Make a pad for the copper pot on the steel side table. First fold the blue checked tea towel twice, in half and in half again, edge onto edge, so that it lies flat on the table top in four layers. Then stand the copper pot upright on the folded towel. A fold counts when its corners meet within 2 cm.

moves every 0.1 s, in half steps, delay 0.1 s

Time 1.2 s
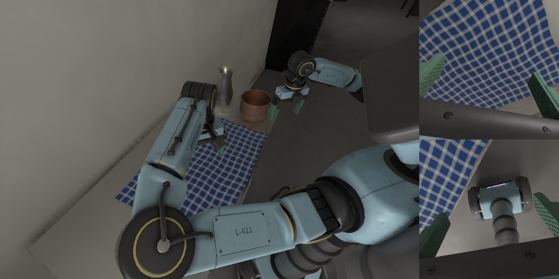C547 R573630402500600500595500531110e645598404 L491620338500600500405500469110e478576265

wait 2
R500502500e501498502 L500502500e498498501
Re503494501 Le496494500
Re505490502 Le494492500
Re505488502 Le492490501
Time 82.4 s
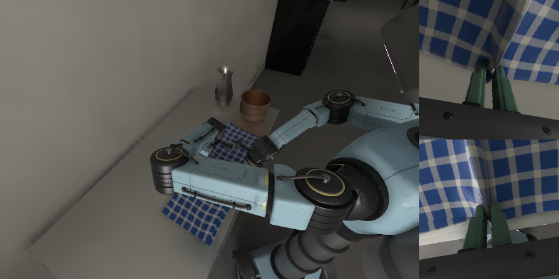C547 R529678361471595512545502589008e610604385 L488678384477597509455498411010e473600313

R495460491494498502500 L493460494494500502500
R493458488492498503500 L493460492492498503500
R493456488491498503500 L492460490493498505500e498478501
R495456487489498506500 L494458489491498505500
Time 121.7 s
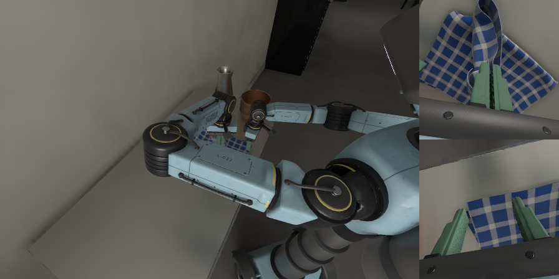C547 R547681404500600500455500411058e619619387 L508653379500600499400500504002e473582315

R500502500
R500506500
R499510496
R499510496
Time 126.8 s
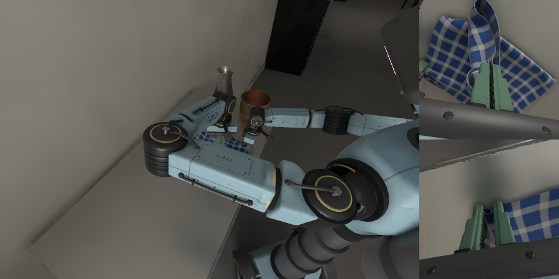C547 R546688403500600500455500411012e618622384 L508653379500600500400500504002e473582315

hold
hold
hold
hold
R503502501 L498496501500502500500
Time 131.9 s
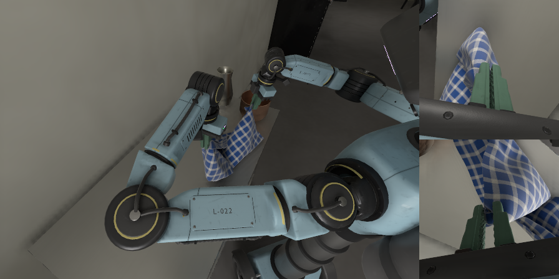C547 R544627417482598510535516408012e625591397 L492616345496600505410494544002e470584276

R500456511506478504500 L478468457503504503500
R500456511507478502500 L478470459503502503500
R500456511507480502500 L480472458503502501500
R500456511506482504500 L480470456503502501500
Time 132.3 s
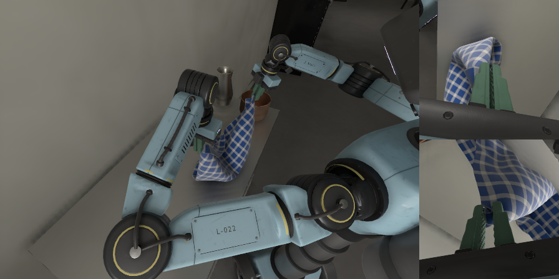C547 R544617419478597512549521415012e626586397 L487610336494600508411492545002e471588267

R501458508506482504500 L480470456504500500500
R502464506507484502500 L483474459e513502461
R502470506507486502500e504486500 L484476463503500501500e515490460
R502472506505486502500 L484476463e516486458
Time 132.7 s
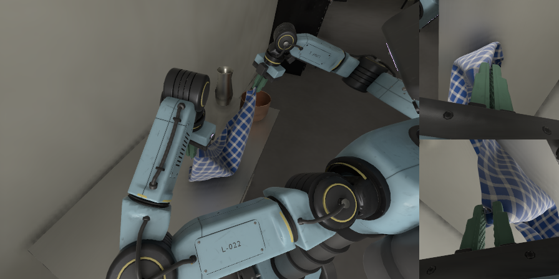C547 R544609421474596514558527423012e627581398 L483604327494599511411490545002e474588259

R502474506505484502500e501490497 L485476459503500501500e521492454
R498464507507484502500 L484472457505500502500e524490451
R500466506507484502500 L482472451505500502500e526492450
R500456506508484504500e503480497 L483468453507500502500e531488450
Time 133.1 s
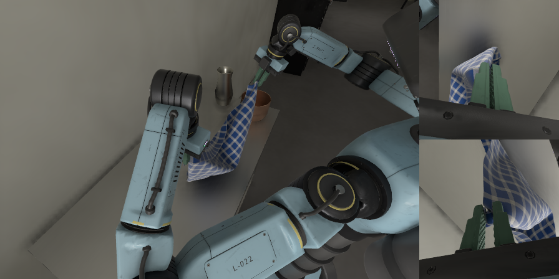C547 R544602422471595515566531432012e627577398 L480598318493599514412487545002e479586249

R504466505508484504500 L486474452504500500500e533490450
R504468505507484502500 L486474450504500500500e534490453
R503462508507486502500 L482472451507500502500e542484446
R502464506507486502500 L484476451507500502500e549476443
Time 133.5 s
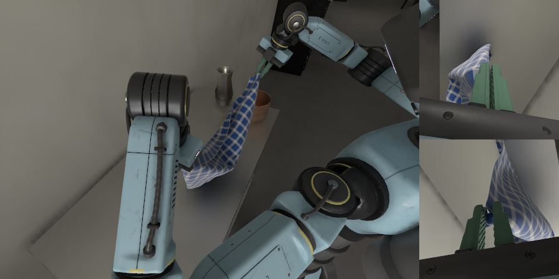C547 R545594424468593516573535442012e628575397 L476592307492598518412485544002e487584238

R501466504507486502500 L486476452507500502500e551472447
R501466504508488504500 L486476456507500502500e553472453
R501472504507490502500 L487480458504500500500e551478460
R502478506505490502500e503486497 L487482458505500502500e545484466
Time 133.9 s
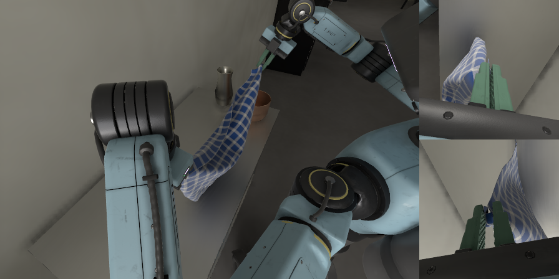C547 R545588424465592518578539451012e628572396 L473588297491597523412482543002e498578228

R500476504505490502500 L487482460507502502500e544484469
R501482504505492502500 L491486463e539486473
R503488503504494500500 L493490469504500500500
R503488503 L492490479
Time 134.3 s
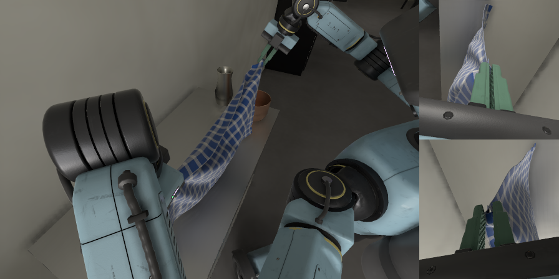C547 R546583425463591519580542458012e629569396 L471584289491596527412480543002e506576222

R501494502502498499500 L495492487
R501496502 L498496494
L499498498
hold
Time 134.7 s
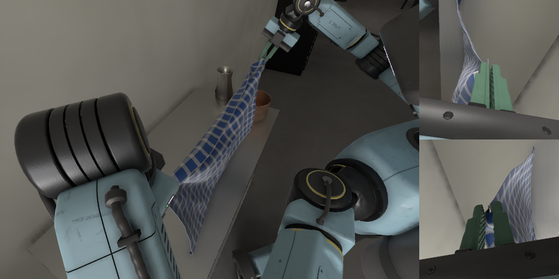C547 R546582425463591519581542459012e629568396 L471583287491596527412479543002e506576222

hold
hold
hold
hold
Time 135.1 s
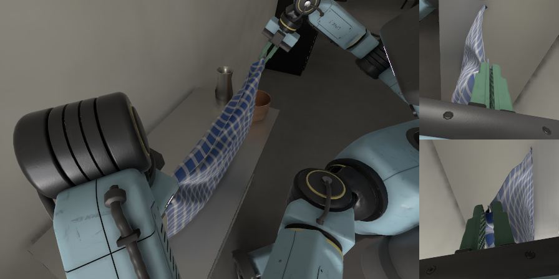C547 R546582425463591519581542459012e629568396 L470583287491596527412479543002e506576222

hold
hold
hold
hold
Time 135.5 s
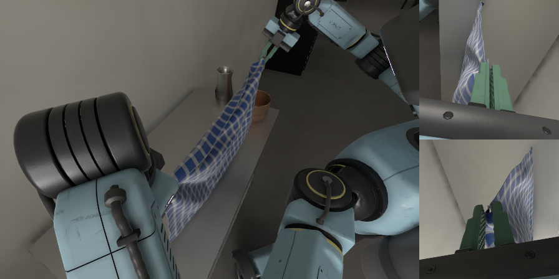C547 R546582425463591519581542459012e629568396 L470583287491596527412479543002e506576222

hold
hold
hold
hold
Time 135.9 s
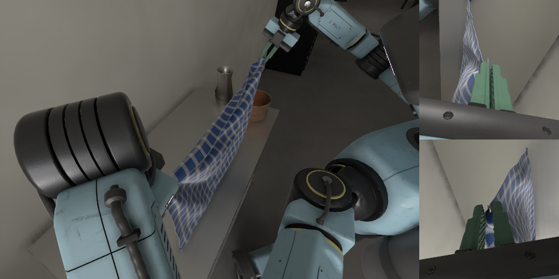C547 R546582425463591519581542459012e629568396 L470583287491596527412479543002e506576222

hold
hold
hold
hold
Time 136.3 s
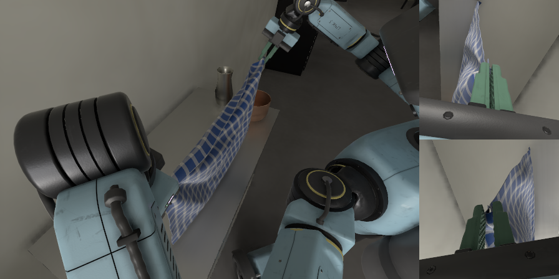C547 R546582425463591519581542459012e629568396 L470583287491596527412479543002e506576222

hold
hold
hold
hold
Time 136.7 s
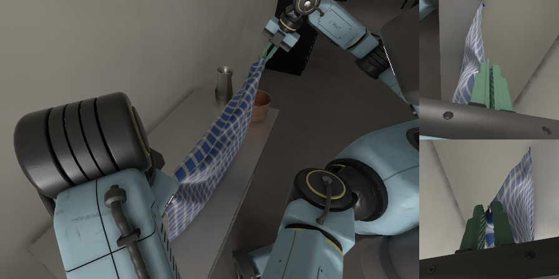C547 R546582425463591519581542459012e629568396 L470583287491596527412479543002e506576222

hold
hold
hold
hold
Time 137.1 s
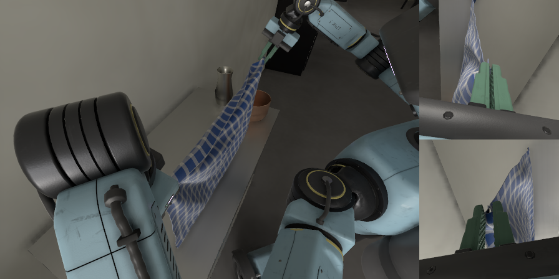C547 R546582425463591519581542459012e629568396 L470583287491596527412479543002e506576222

hold
hold
hold
hold
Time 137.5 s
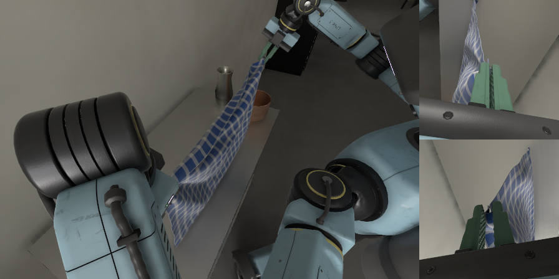C547 R546582425463591519581542459012e629568396 L470583287491596527412479543002e506576222

hold
hold
hold
hold
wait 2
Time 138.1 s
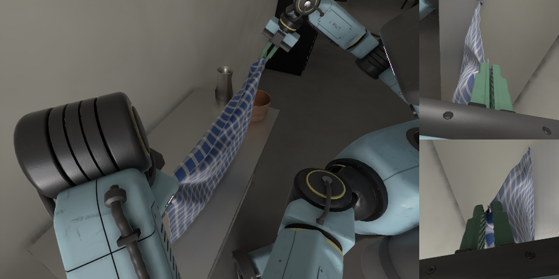C547 R546582425463591519581542459012e629568396 L471583287491596527412479543002e506576222

hold
hold
hold
hold
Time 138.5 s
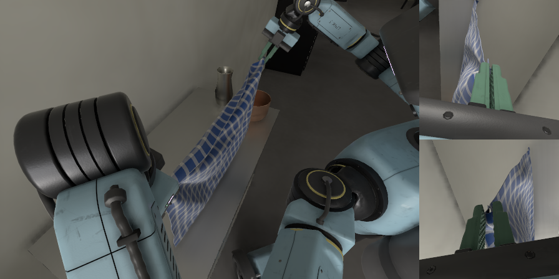C547 R546582425463591519581542459012e629568396 L471583287491596527412479543002e506576222

hold
R502500499 L501500497
R506500498 L503502497503500501500
R509500497 L505502496
R511502494 L508500493
R512502493497500499500 L511500490502500499500
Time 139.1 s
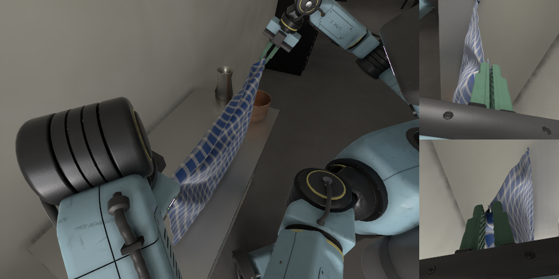C547 R547582425463591520581542459012e631569397 L471583287490596528412479543002e508577221

R517500494 L515500488
R520500491499500498500 L516500486503500501500
R523502487499500496500 L517500483503500501500
R523502487 L517500483504500500500
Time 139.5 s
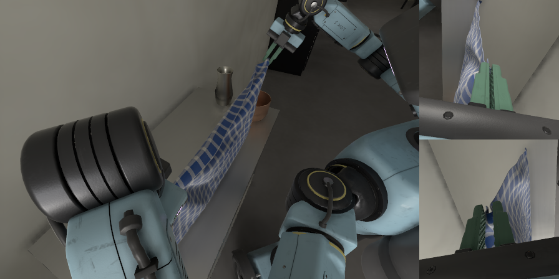C547 R551583423464591519581541458012e635570399 L474583284490595530412477542002e511579218

R523502487499500496500 L518502485
R525504487497500497500 L519502487503500501500
R527504488497500497500 L519502487503500501500
R526502488 L520500486504500500500
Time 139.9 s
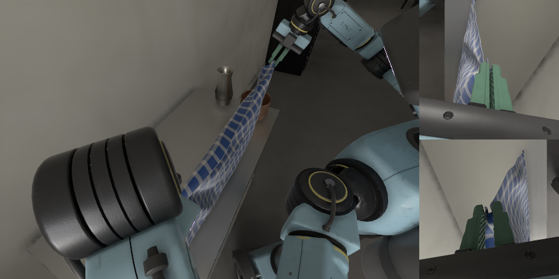C547 R556583420466592517582538457012e639571401 L478584281489594532412476542002e515582216

R524502489499500496500e522496507 L520498484
R522502490 L516498486
R521502492499500498500e522490502 L513500489502500499500
R517504494 L512502491503500501500
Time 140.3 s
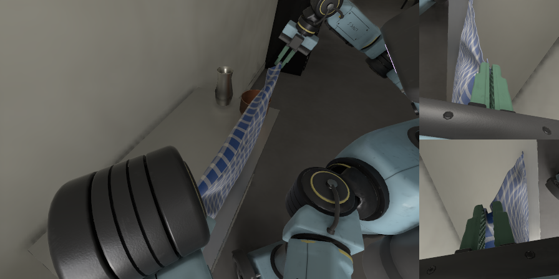C547 R561584418468593517583536457012e644570402 L482584278489594534412475541002e519584214

R513500495497500499500 L510500492
R507496495 L509498495
R504498499499500498500 L505498496
R503500501 L501500497502500499500
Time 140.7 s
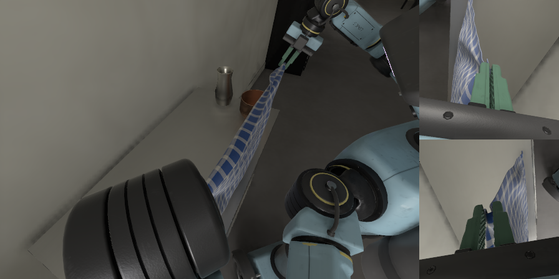C547 R564584417468594515583535457012e646570402 L484584276489593535412474541002e520585214

hold
hold
hold
hold
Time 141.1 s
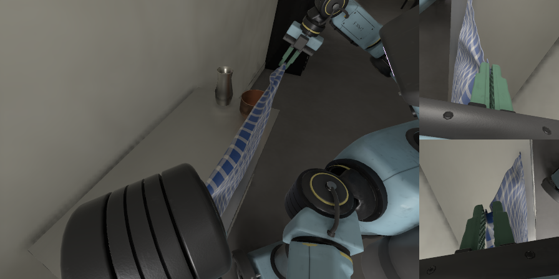C547 R564584417469594515583535457012e646570402 L484584276489593535412474541002e521586213

hold
hold
hold
hold
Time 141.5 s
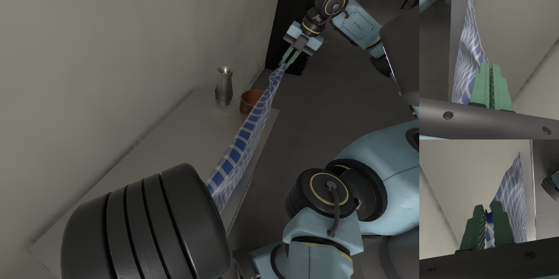C547 R564584417469594515583535457012e646570402 L484584276489593535412474541002e520586213

hold
hold
hold
hold
hold
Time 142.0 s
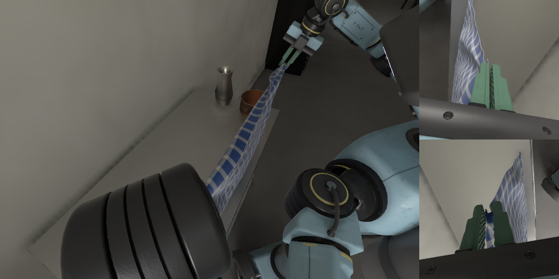C547 R564584417469594515583535457012e646570402 L484584276489593535412474541002e520586213

R501500502 L501498502
R504500505 L501498504
R505498509 L503498509
R505498513503500501500 L507500514
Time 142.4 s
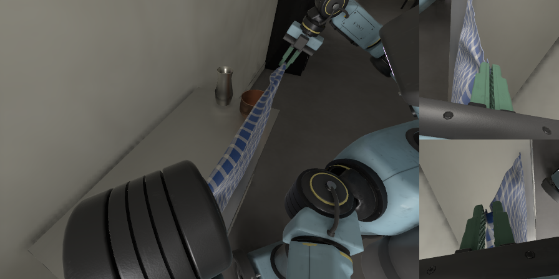C547 R564584418469594515583535457012e646570402 L485584277489593535412474541002e520585214

R504498518 L507500519
R505500519503500501500 L505500519
R501500521501500504500 L502500518498500501500
R499500520501500504500 L500500517
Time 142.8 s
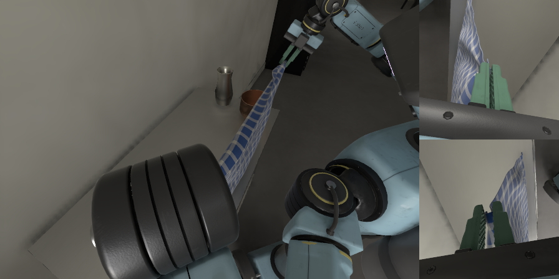C547 R565584422467593517583537458012e647570402 L486584281489593535412474541002e519583214

R495500517503500503500 L495500515
R490502514503500503500 L492502514
R488504513502500506500 L490506512498500501500
R488508513502500506500 L488508513
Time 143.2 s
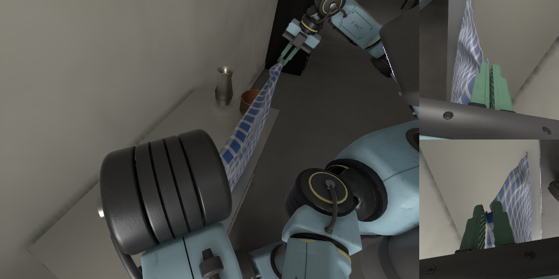C547 R563584425465592518582540458012e647571402 L484584284489593534412474541002e516582216

R488510513505500507500 L489508510499500503500
R485512512505500507500 L488508509
R484512510502500506500 L486508507499500503500
R482512509502500506500 L486510507
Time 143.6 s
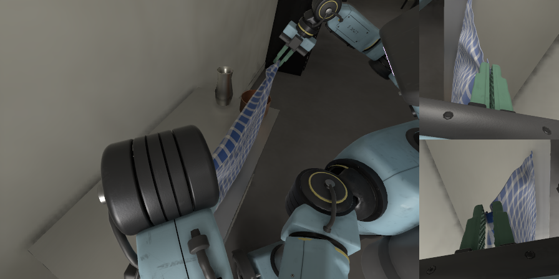C547 R560587428460590520580545459012e646573403 L482586286487594533413474541002e514582216

R480512509504500505500 L484512508
R482512509505500507500 L483512506501500502500
R484512508503500508500 L483510506499500503500
R484514510502500506500 L484510508
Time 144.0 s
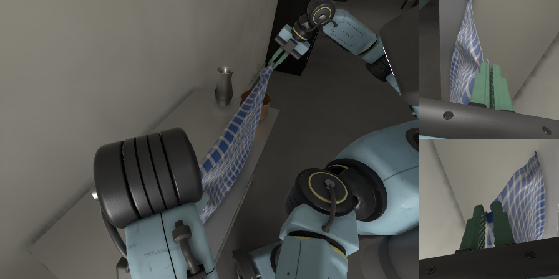C547 R556589430456587523578549460012e646575403 L478589288486594532413473541002e513582217

R484516510502500506500 L483514511499500503500
R482516509504500505500 L480516509500498504500
R482516509504500505500 L482516509
R480516509502500506500 L484516508
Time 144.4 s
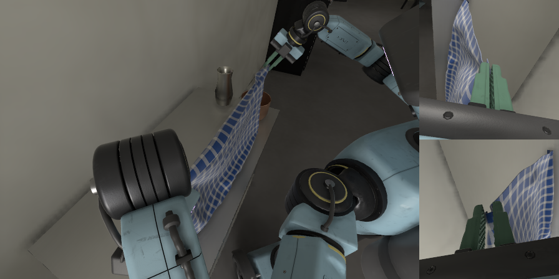C547 R552593432453585524576553462012e644578403 L474592290484594532413472541002e511583218

R479518512502500506500 L482516509499500503500
R480518514504500505500 L480516509500500504500
R479516512504500505500 L480518509
R481516511502500506500 L480520509499500503500
